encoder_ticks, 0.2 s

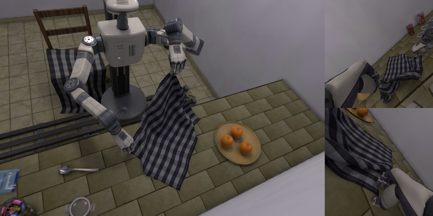R joints 83 28 -63 55 77 -71 -10, 744 -201 34, -3 -2 -100, 84 54 -4, 35, tips 15 22 125, 21 71 125, 4 72 125, -12 72 122, -27 74 109. L joints 107 28 -55 92 67 -102 45, 568 106 330, 20 -3 -98, -96 17 -20, 0, tips 13 -45 124, 21 -50 126, 4 -52 126, -12 -47 122, -27 -49 109. Torso joints 537. Camera 1170 -318 1044, -47 33 -82, 40 91 13
2996,2371,1326,2678,2924,1241,1938,35,15,22,125,21,71,125,4,72,125,-12,72,122,-27,74,109,3270,2367,1426,3093,2808,882,2564,0,13,-45,124,21,-50,126,4,-52,126,-12,-47,122,-27,-49,109,537

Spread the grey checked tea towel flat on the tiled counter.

2982,2369,1325,2681,2917,1253,1942,35,15,22,125,21,71,126,4,71,125,-12,73,122,-27,75,109,3270,2367,1427,3093,2809,882,2563,0,20,-77,106,19,-30,116,5,-41,120,-12,-48,122,-27,-49,109,537
